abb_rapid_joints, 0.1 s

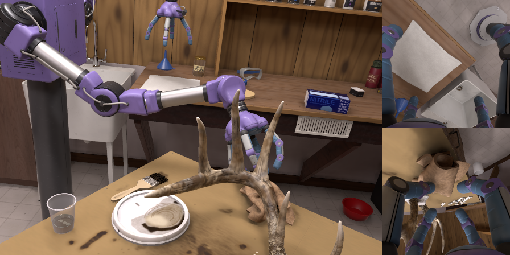R joints 53 2 54 -5 -90 36, 870 -420 92, 46 -54 -70, 83 -2 56, 65, tips 0 -42 179, 42 0 179, 0 42 179, -42 0 179. L joints 0 139 117 -68 83 -96, 444 406 297, 0 0 -100, 0 -100 0, 195, tips 0 110 179, 110 0 179, 0 -110 179, -110 0 179. Camera 698 -1289 583, -5 91 -41, 99 10 9
T_ROB_R: MoveAbsJ [52.5,1.7,54.2,-5.4,-89.9,36.5], vmax, fine, tool0;
T_ROB_R: g_MoveTo 64.6;
T_ROB_R: Set_thumb [0.0,-42.0,178.8];
T_ROB_R: Set_index [41.8,-0.4,179.2];
T_ROB_R: Set_middle [-0.3,42.1,179.0];
T_ROB_R: Set_ring [-41.5,-0.3,179.0];
T_ROB_L: MoveAbsJ [-0.2,139.0,116.6,-68.2,83.0,-95.7], vmax, fine, tool0;
T_ROB_L: g_MoveTo 195.4;
T_ROB_L: Set_thumb [0.0,109.8,178.8];
T_ROB_L: Set_index [109.9,0.0,178.8];
T_ROB_L: Set_middle [0.0,-109.9,178.8];
T_ROB_L: Set_ring [-109.9,0.0,178.8];

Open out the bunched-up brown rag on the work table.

T_ROB_R: MoveAbsJ [52.3,1.9,51.7,-7.7,-86.5,34.7], vmax, fine, tool0;
T_ROB_R: g_MoveTo 65.2;
T_ROB_R: Set_thumb [0.0,-42.2,178.8];
T_ROB_R: Set_index [42.1,-0.4,179.3];
T_ROB_R: Set_middle [-0.3,42.7,179.2];
T_ROB_R: Set_ring [-41.9,-0.3,179.1];
T_ROB_L: MoveAbsJ [-0.2,138.9,116.6,-68.2,83.1,-95.7], vmax, fine, tool0;
